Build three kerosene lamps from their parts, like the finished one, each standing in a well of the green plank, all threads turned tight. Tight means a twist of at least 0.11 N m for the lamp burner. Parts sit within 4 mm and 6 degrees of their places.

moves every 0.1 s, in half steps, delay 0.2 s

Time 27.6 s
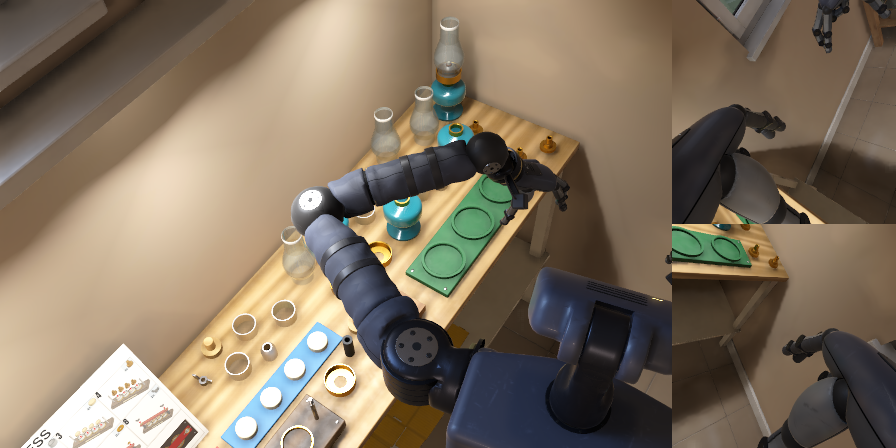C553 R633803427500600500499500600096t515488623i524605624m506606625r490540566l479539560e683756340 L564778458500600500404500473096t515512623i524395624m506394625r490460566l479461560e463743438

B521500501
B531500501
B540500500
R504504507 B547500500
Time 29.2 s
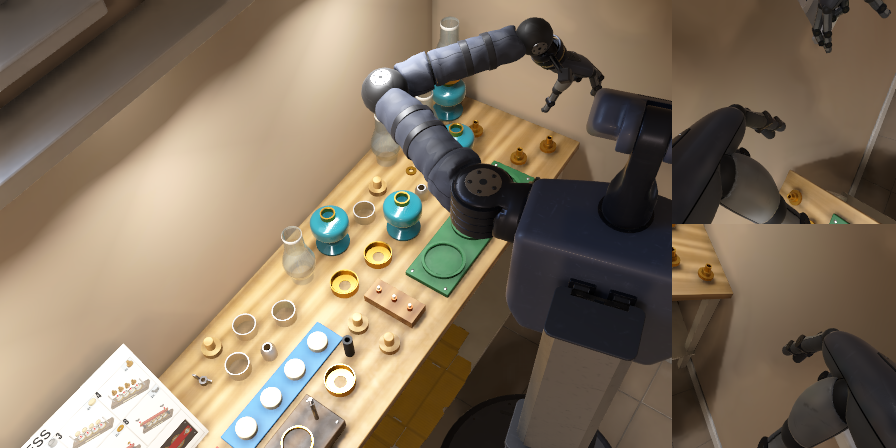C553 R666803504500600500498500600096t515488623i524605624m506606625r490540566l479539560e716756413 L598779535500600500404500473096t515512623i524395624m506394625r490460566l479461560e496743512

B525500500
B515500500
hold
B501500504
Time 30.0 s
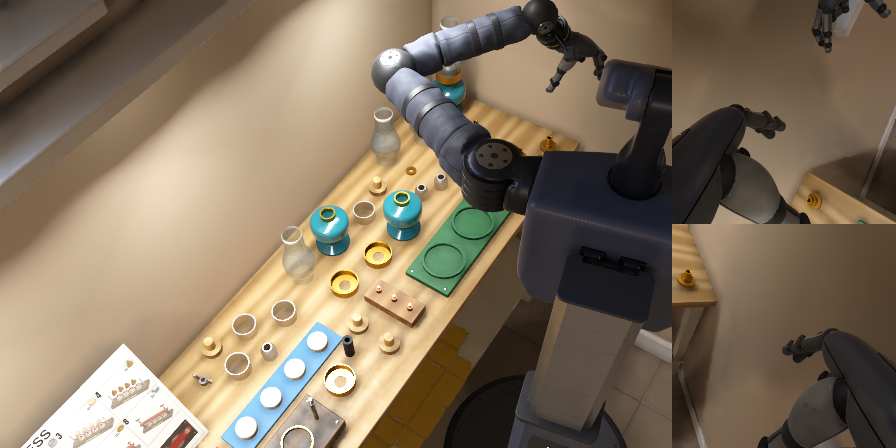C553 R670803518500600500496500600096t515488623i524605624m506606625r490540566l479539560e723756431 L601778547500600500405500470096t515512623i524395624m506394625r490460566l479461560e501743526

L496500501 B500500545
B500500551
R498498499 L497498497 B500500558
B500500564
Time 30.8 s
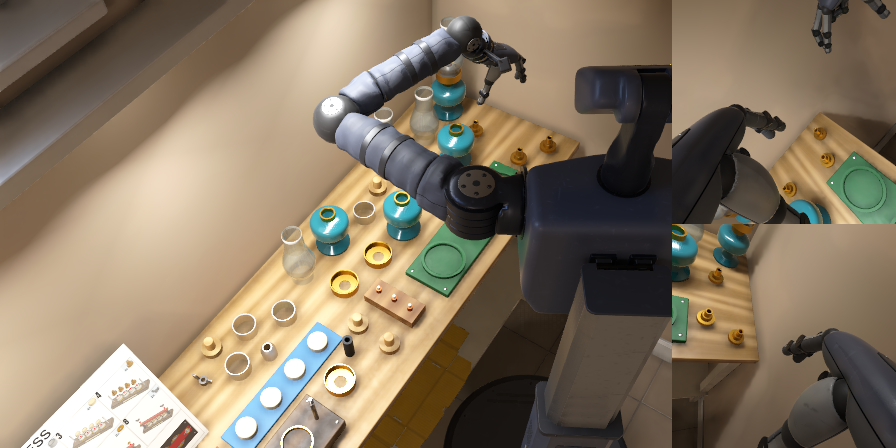C553 R632803541500600500464500593096t515488623i524605624m506606625r490540566l479539560e712756472 L557778546500600500419500441096t515512623i524395624m506394625r490460566l479461560e471743495

B500500580
L500500498 B500500580
B500500580
B500500579
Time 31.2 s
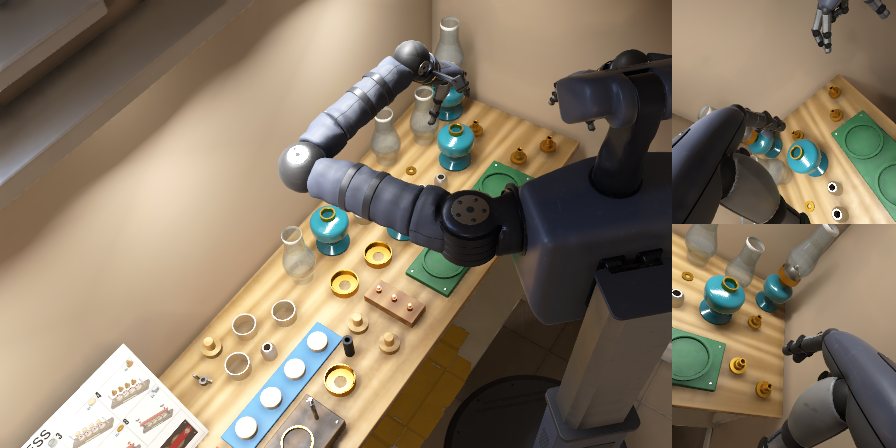C553 R600803548500600500442500582096t515488623i524605624m506606625r490540566l479539560e695756501 L526778535500600500436500423096t515512623i524395624m506394625r490460566l479461560e456743465

R500500498 B500500577
B500500574
B500500570
B500500565
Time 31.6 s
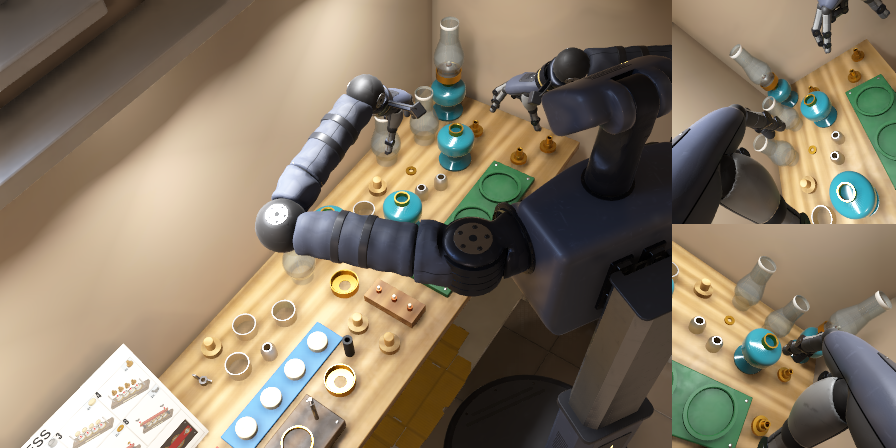C553 R568803548500600500424500566096t515488623i524605624m506606625r490540566l479539560e671756525 L499778517500600500456500410096t515512623i524395624m506394625r490460566l479461560e447743432

B500500560
B500500554
R502498501 B500500546
B500500539
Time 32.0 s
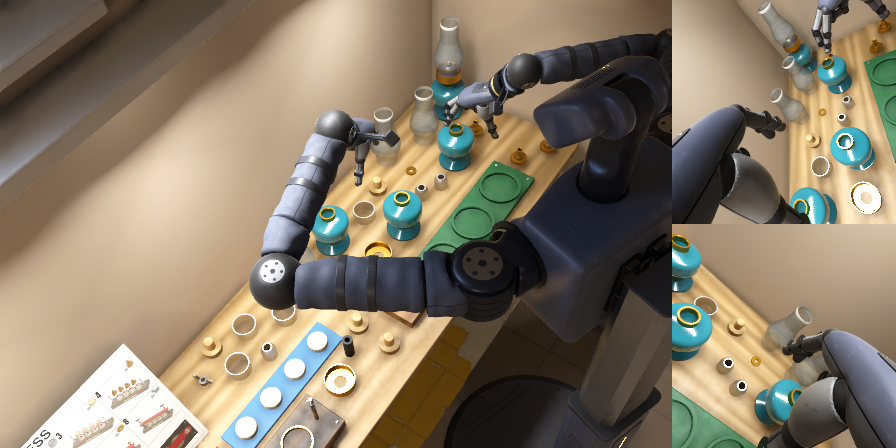C553 R542803541500600500413500549096t515488623i524605624m506606625r490540566l479539560e646756540 L481778498500600500475500403096t515512623i524395624m506394625r490460566l479461560e447743403

R502500501 L502498501 B500500532
B500500524
R502500501 B500500515
R504500501 L503500503
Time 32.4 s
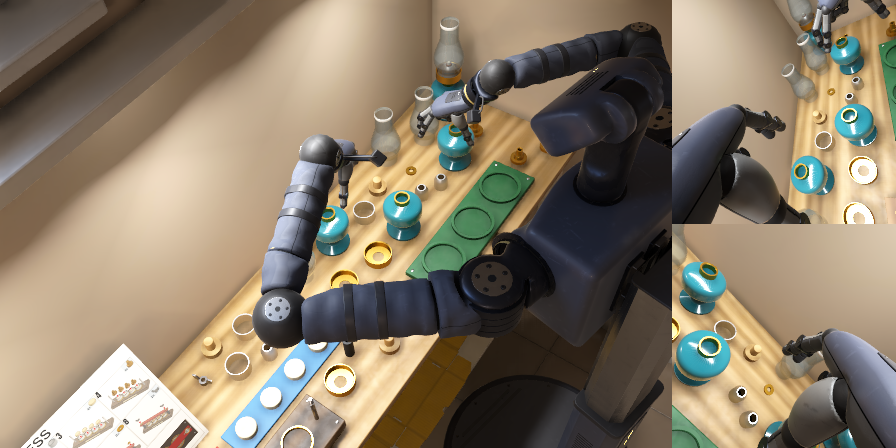C553 R528803536500600500408500539096t515488623i524605624m506606625r490540566l479539560e630756546 L473778485500600500486500401096t515512623i524395624m506394625r490460566l479461560e450743386

hold
hold
hold
hold
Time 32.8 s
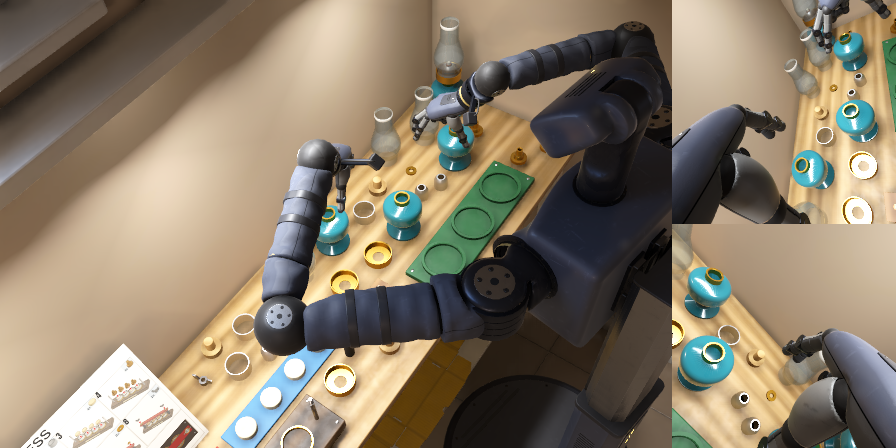C553 R527803535500600500407500537096t515488623i524605624m506606625r490540566l479539560e627756548 L472778484500600500488500401096t515512623i524395624m506394625r490460566l479461560e450743383

hold
R486496491500490500500
R468494485500478500500
R452504479500474500500
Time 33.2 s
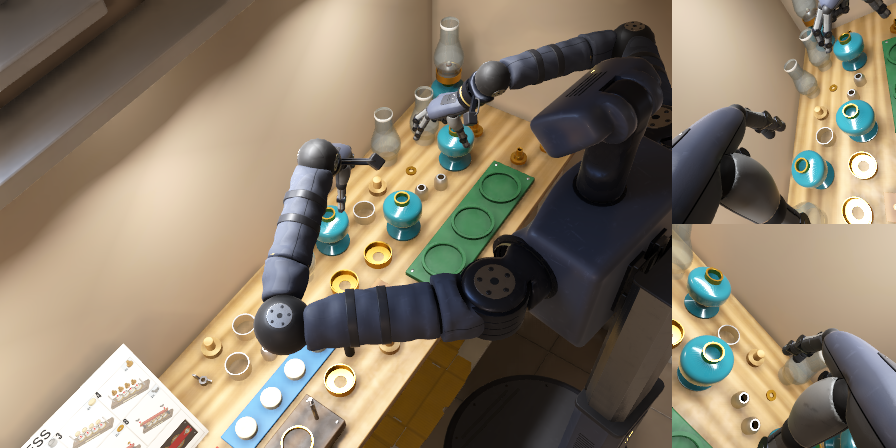C553 R526803534500600500407500537096t515488623i524605624m506606625r490540566l479539560e627756548 L472778484500600500488500401096t515512623i524395624m506394625r490460566l479461560e450743383

R440520471500474500500
R433542469500476500500
R433562469500476500500
R442576473500474502500
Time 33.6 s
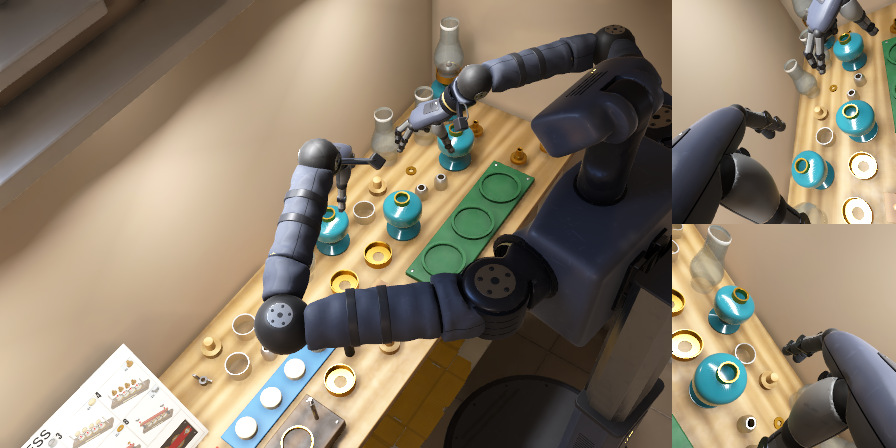C553 R515806529500600500402500518096t515488623i524605624m506606625r490540566l479539560e618758548 L472778484500600500488500401096t515512623i524395624m506394625r490460566l479461560e450743383

R458584479500474502500e458534487
R474582488500476502500e471528488
R486572493500476502500
R495558497500476500500
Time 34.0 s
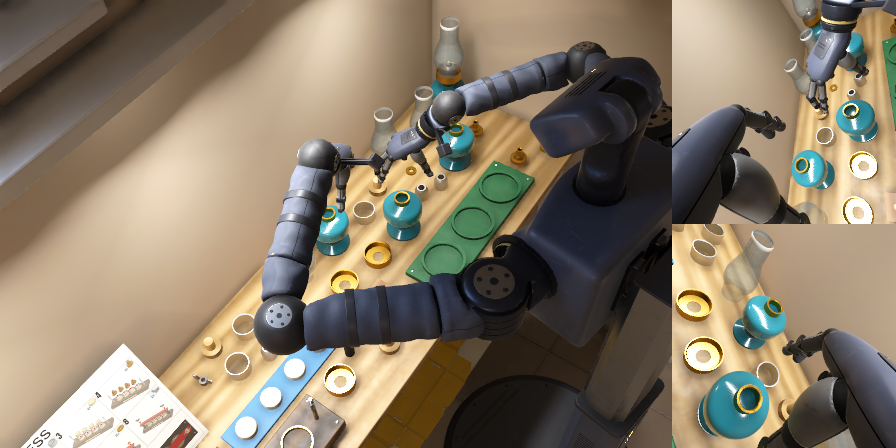C553 R503823524501600500400501498096t515488623i524605624m506606625r490540566l479539560e605766546 L472778484500600500488500401096t515512623i524395624m506394625r490460566l479461560e450743383

R498540499500478500500
R500522500500486502500
hold
hold
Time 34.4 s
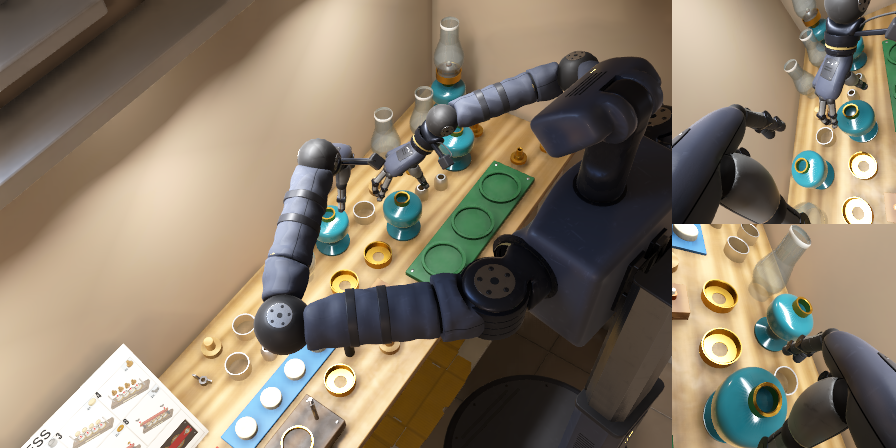C553 R502835523500600500402501481096t515488623i524605624m506606625r490540566l479539560e602770544 L472778484500600500488500401096t515512623i524395624m506394625r490460566l479461560e450743383

hold
R500524500
R500550500
R500556500
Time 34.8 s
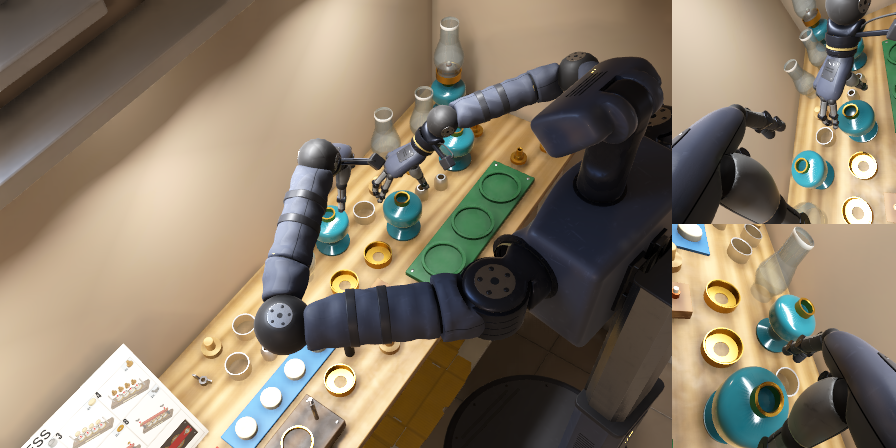C553 R502835523499600500402500480096t515488623i524605624m506606625r490540566l479539560e602771544 L472778484500600500488500401096t515512623i524395624m506394625r490460566l479461560e450743383

R500550500
R502538500
R502522500500500500500
R500510500
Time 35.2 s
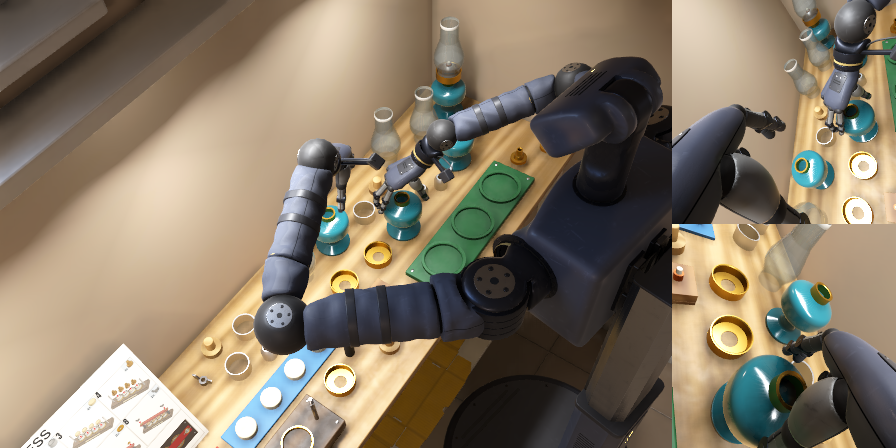C553 R502847523500600500402500480096t515488623i524605624m506606625r490540566l479539560e601776542 L472778484500600500488500401096t515512623i524395624m506394625r490460566l479461560e450743383

hold
hold
hold
Rt500508501i500492501m500492500 L493496514500498500500
R500500500500498500500t500512501m500488500 L486494528500496500500
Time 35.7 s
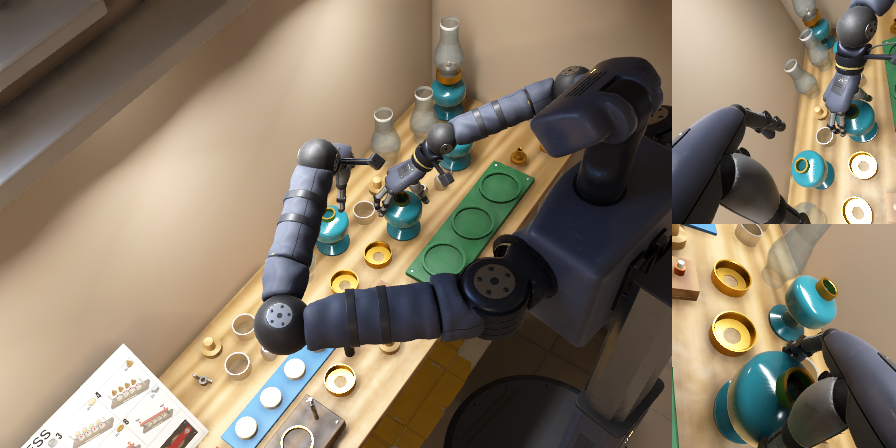C553 R502849523500600500402500480096t515488623i524606624m506606625r490540566l479539560e600778541 L472778484500600500488500401096t515512623i524395624m506394625r490460566l479461560e450743383

Rt500508501i500498501m500489500 L477504542500496500500
Rt500508502i499496501m500499500l500500499 L472518556500496500500
Rt499519503i499490502m500494501r500500497l500500497 L468536563500496500500
Rt500532503i499484502m500488501 L466550564500496500500
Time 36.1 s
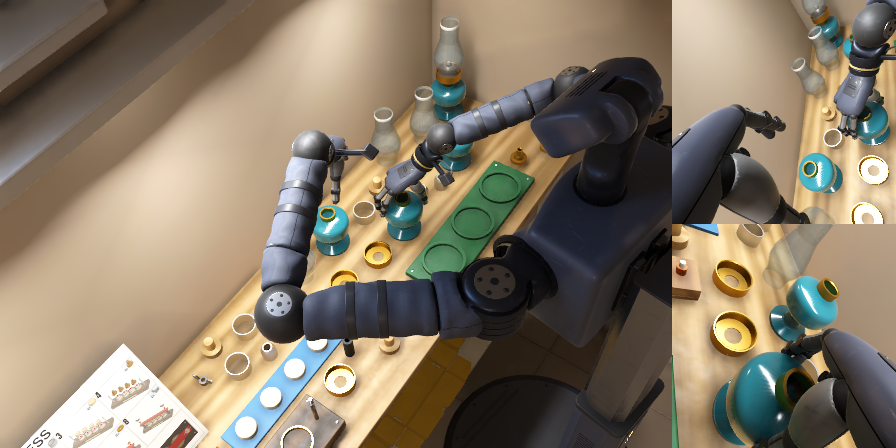C553 R502849523500600500402500479095t516492623i524603625m506601625r490540566l479539560e600778541 L468779491500600500490500400096t515512623i524395624m506394625r490460566l479461560e450743388

R500500500t500534502i499483502m500485500r500500497l501500497 L466562557500496502500
Ri499482502m500484500r500500497l501501498 L471572550500494502500e506524544
Rl501501498 L477578542e507526539
Rt501533501r500500497l500500498 L482582537502496501500
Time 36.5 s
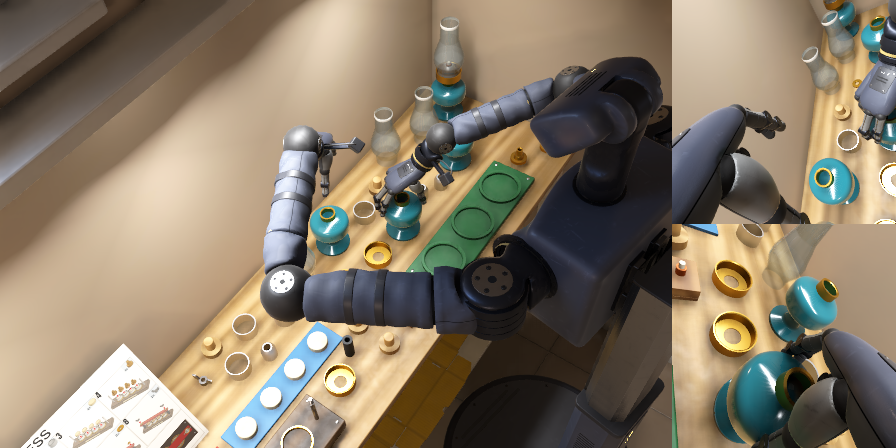C553 R502849523500600500402500479092t515494624i524601625m506602625r490540563l479539557e600777541 L460791504500600499493499400096t515512623i524395624m506394625r490460566l479461560e451748400

Rt502533501r500500497l500500498 L485586530502496501500
R502500500 L489590523500496500500
R502490500r500501497l500501498 L492590516500494500500
R502478501 L493588512
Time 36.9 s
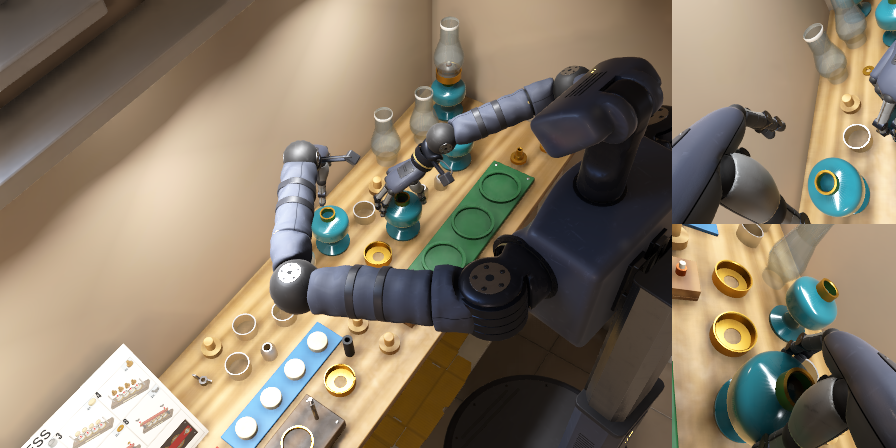C553 R502849523500600500402500479092t515494624i524601625m506602625r490540560l479540554e600778541 L456809512500600500497500400096t515512623i524395624m506394625r490460566l479461560e453755408

R508458498e509474512 L496580507502496501500e510532514
R519446495500496500500i498482503r500501499l500501498 L499568504502494501500
R546442493500492500500 L500550500
R570448494498492500500 L501536498500496500500
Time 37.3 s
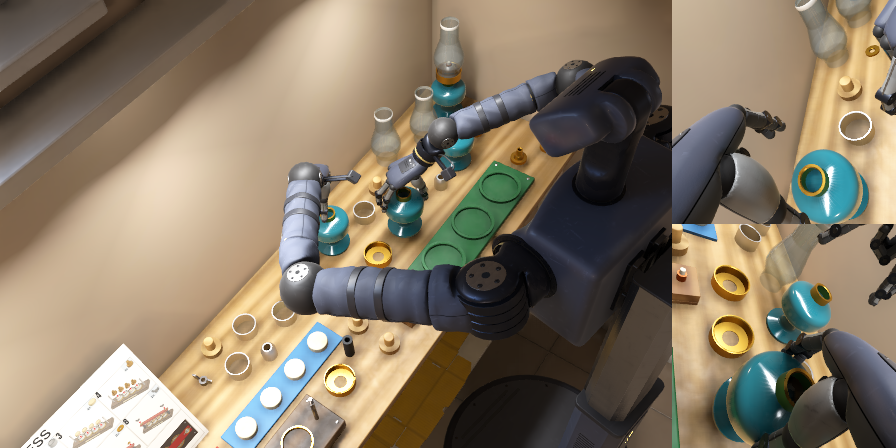C553 R503844523500600500402500479092t515494624i524601625m506602625r490541557l478541552e602775542 L455828515500600500500500400096t515512623i524395624m506394625r490460566l479461560e455764412

R587460494498492500500t501532501r500501499 L504518499
R597472492500492500500
R600482489500492500500
R598492489500492500500
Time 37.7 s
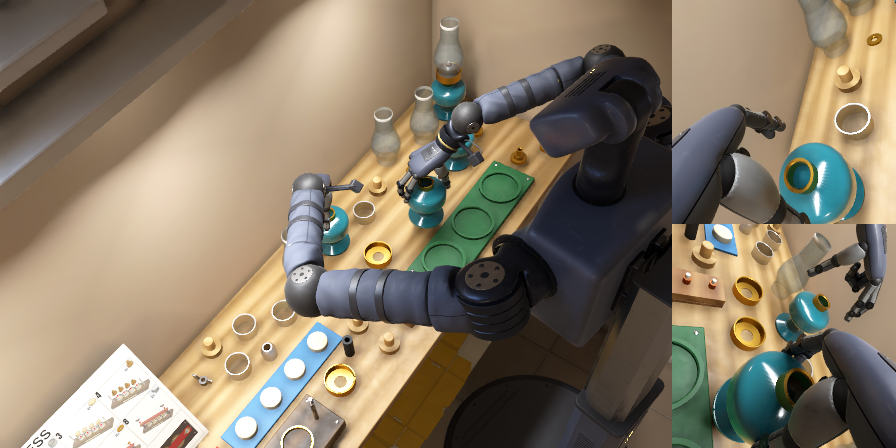C553 R519834522500600500404500473092t515494624i524601625m506602625r490542556l478542551e616769546 L455835515500600500502500400096t515512623i524395624m506394625r490460566l479461560e457768413

R586500490500492498500
R572504491500492498500
R552510494498492499500
R534514498498492500500
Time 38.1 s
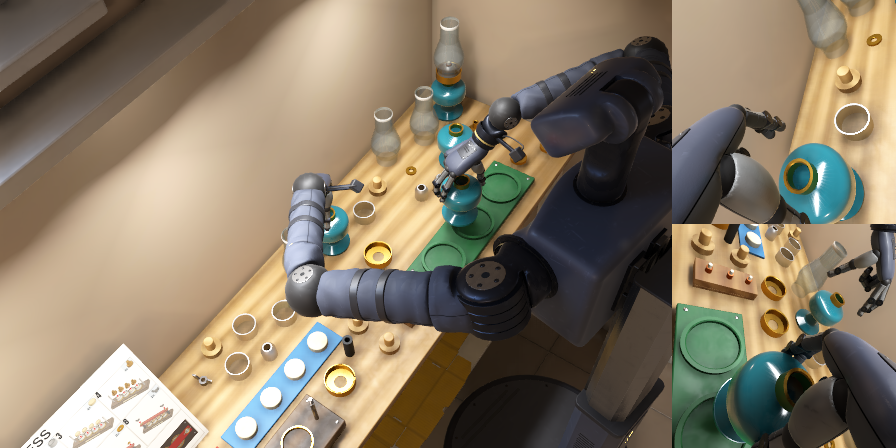C553 R540833520500600500406500467092t515494624i524601625m506602625r490542556l478542551e635764544 L455835515500600500503500400096t515512623i524395624m506394625r490460566l479461560e457768413

R516508500500496500500
hold
R500498498
hold
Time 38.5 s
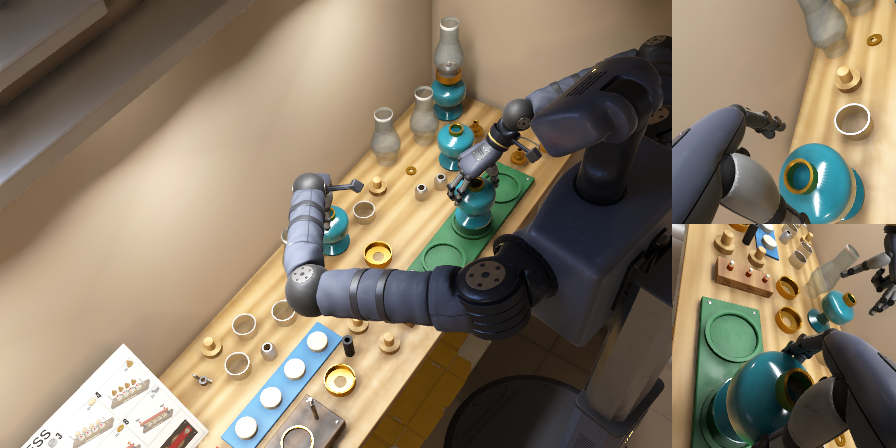C553 R546835519500600500407500463092t515494624i524601625m506602625r490542556l478542551e643763542 L455835515500600500503500400096t515512623i524395624m506394625r490460566l479461560e457768413

R500500500 L500504498
R503518503502500500500 L500524498
R504536507506500499500 L500546498
R501534506e492510500 L500556500
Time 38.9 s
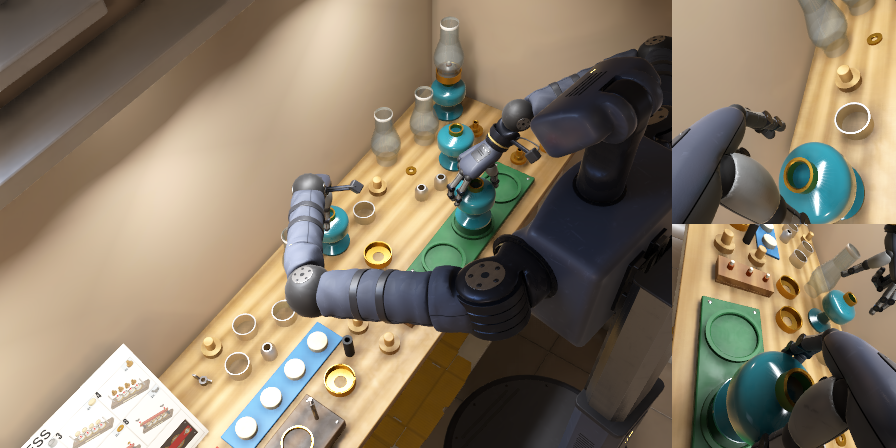C553 R546836519500600500407500463092t515494624i524601625m506602625r490542556l478542551e642763542 L455836515500600500503500400096t515512623i524395624m506394625r490460566l479461560e457768413

R500522502e494504501 L500552500
R500516500500500502500e498502500 L502538500
R500514498 L501522498
R501508498 L500508498
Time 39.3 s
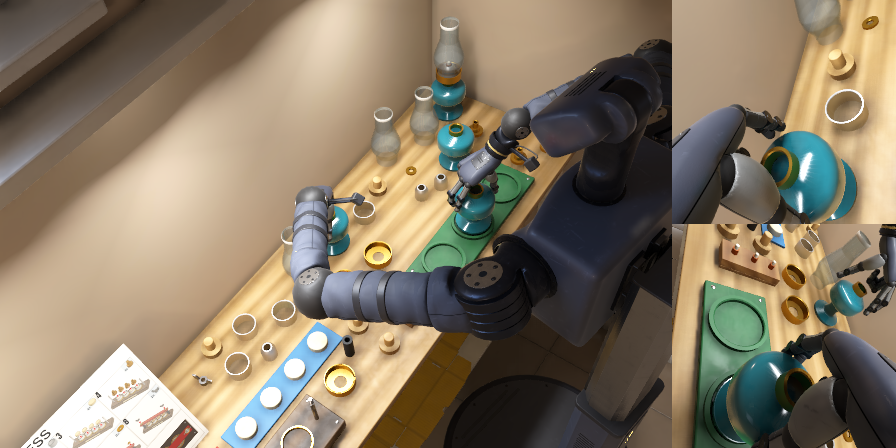C553 R547844521501600502407501464092t515494624i524601625m506602625r490542556l478542551e641765542 L455848515500600500502500400096t515512623i524395624m506394625r490460566l479461560e460774415

hold
hold
hold
R502502500t500516502i499491502m500492501 Lt500492501i500508501m500508500
Rt501500500i500499500m500499500 Lt500488501m500512500
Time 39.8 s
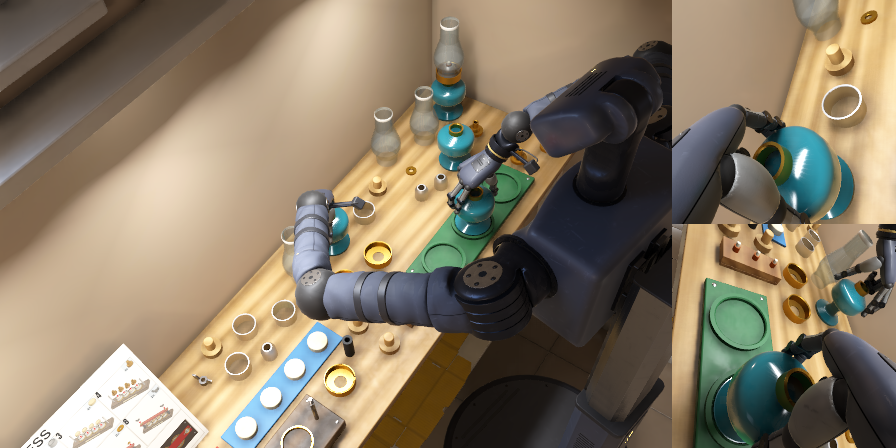C553 R546845520500600502407501463092t515494624i524601625m506602625r490542556l478542551e640766542 L455849515500600500503500400096t515512623i524395624m506394625r490460566l479461560e460775416

R502500500t500499500i500501500m500501500 Lt500492501i500502501
Rt500498500i500502500m500502500 Lt500492502i499504501m500501500
Rt500497500i500502500m500504500 Lt500481503i499510502m500506501r500499498l500500498
R500496500t500496499i500503499r500499502l500499501 Lt500468503i499516502m500512501r500500497
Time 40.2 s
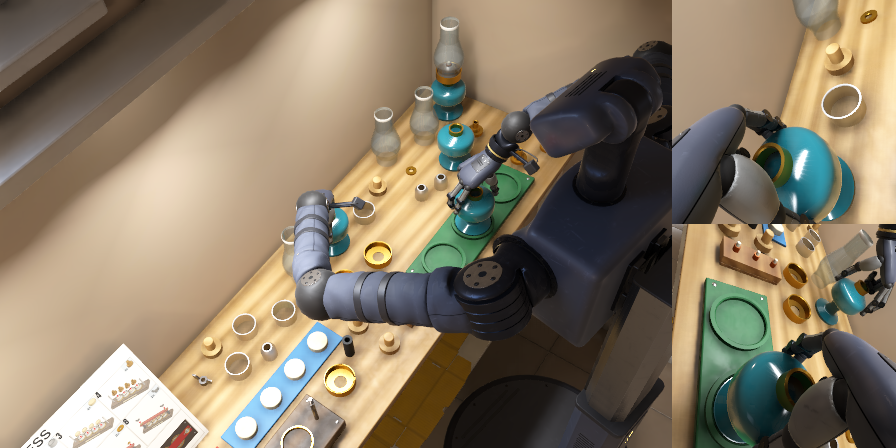C553 R547845520500600502407501463096t515492624i524604624m506603625r490542556l478542551e640766542 L455850515500600500503500400095t516508623i524397625m506399625r490460566l479461560e460775416

R500484500i500501499r500497503l501498505 Lt501466502i499516502m500515500r500500497l501500497
R500468500i500501500r500498506l500499504 Lt501467501i499518502m500516500r500500497
R500450500500508500500m501500500l501498504 Lr500500497l501499497
R502440508500516500500r500500503l500499504 Lr500500497
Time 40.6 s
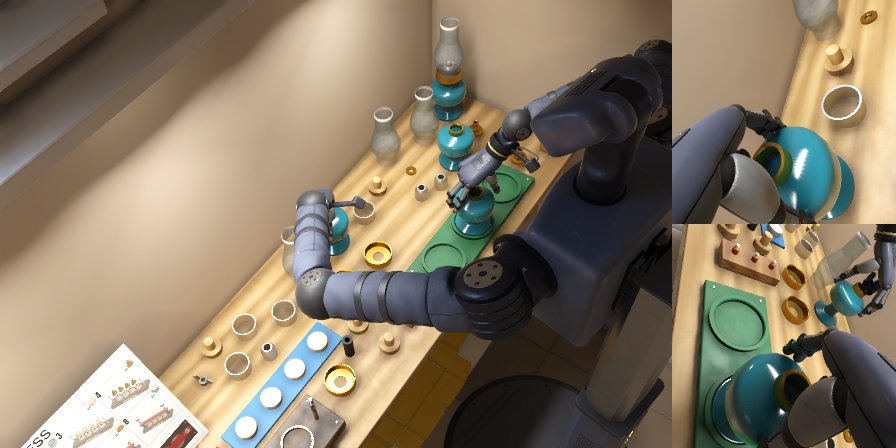C553 R547843520500600502407501464096t515488623i524606624m506607625r490540558l478540553e641766542 L455849515500600500502500400093t515506624i524399625m506398625r490460563l479461557e460775416

R506452544500518500500r500500502l501499504 Lr500500497l500500498
R513470581500518498500i500499500r500500502 L500498498r500499497l500500498
R513486600498518500500r500500502 L500488500
R514494604498518500500r500500502l500500501 L502476500r500499498l500499498
